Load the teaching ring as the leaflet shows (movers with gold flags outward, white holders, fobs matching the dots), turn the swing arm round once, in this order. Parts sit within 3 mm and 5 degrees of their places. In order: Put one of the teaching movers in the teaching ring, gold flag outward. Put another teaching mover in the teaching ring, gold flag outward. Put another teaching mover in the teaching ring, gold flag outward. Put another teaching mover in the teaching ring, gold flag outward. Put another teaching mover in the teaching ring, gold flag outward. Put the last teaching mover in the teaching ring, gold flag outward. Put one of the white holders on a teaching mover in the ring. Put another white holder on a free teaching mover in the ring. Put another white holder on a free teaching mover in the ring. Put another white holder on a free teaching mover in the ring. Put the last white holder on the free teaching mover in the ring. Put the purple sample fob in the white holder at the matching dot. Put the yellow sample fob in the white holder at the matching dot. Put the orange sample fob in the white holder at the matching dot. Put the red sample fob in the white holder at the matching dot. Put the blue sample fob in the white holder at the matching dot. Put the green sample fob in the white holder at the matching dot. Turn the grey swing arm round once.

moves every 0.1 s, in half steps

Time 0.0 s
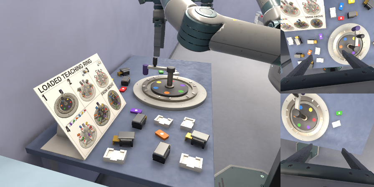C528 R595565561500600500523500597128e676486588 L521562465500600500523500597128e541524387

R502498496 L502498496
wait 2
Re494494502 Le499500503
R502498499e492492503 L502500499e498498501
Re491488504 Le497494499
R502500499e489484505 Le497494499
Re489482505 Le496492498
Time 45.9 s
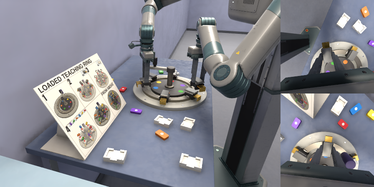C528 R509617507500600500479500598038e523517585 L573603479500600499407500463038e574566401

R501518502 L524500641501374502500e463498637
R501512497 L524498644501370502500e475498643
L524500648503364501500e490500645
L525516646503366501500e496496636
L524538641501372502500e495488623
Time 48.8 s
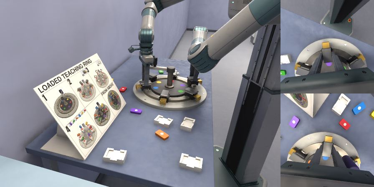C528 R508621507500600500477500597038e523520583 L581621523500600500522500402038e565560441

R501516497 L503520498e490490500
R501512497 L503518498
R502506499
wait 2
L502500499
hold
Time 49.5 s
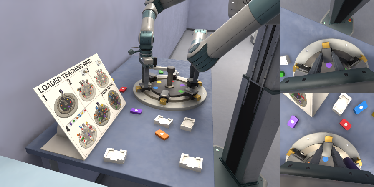C528 R508624506500600500477500597038e523521582 L581623523500600500522500402038e564559441

hold
R503498498500500500514 L502502499500498500515
R503498498500500500513 L502502499500498500513
hold
hold
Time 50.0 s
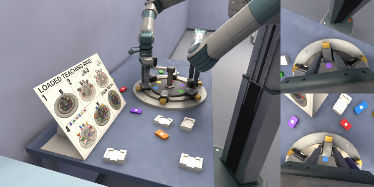C528 R508624506500600500477500597051e523521582 L581624523500600500523499403051e564560441

L502488496
L501472494
L495452479500502500500
L488436455500506500500e462472463
L481438419500510500500e447458427
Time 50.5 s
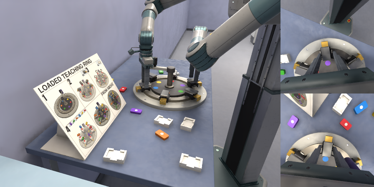C528 R508624506500600500477500597051e523521582 L581618521500600500522500402051e562558439

R502498499 L473454380500514500500e448456385
L468474347500518500503e458456351
L463488326500518500500e472456325
L459494317500520500505e484450312
L458496313499520498500e499442304
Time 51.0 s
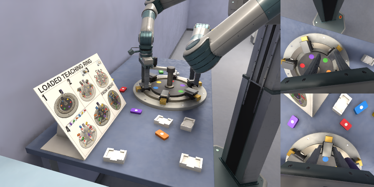C528 R508624506500600500477500597051e523521582 L573612493500600501511501401058e554549410

R502488499 L461496313499520498503e512432305
R503472498 L466492317497520499500e525426310
R508452483500506500500 L469490320498520501503e537418317
R515434458500514500500 L467492321498520501500e551414324
R527434423500524500505 L464498321500520500500e565408329
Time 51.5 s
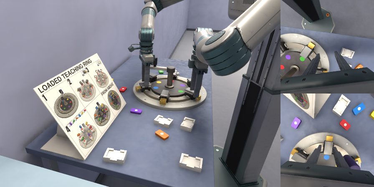C528 R508618504500600500480500598051e522519582 L565611457499600500497500400064e558535373

R538450389502534499500 L460500319499520498500e578406337
R546472362502542499507 L459502317500520500500e588404349
R549490342500546500500 L457500318500520500500e594404365
R551498334500550500500 L461498320500520500500e600410380
R552498333500550500500 L465498322500520500500e601416399
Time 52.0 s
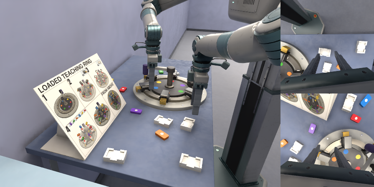C528 R516612478500600500507500600062e517523560 L557612421500600500483500401064e575517343

R550498337498550501500 L465498322498518501500e600420412
R549500342498550501500 L461502320498518501500
R548516348498550501505 L459516327498518501500
R546534355498546501500 L459538339500518500500
R537554377498538501500 L465556368498516501500
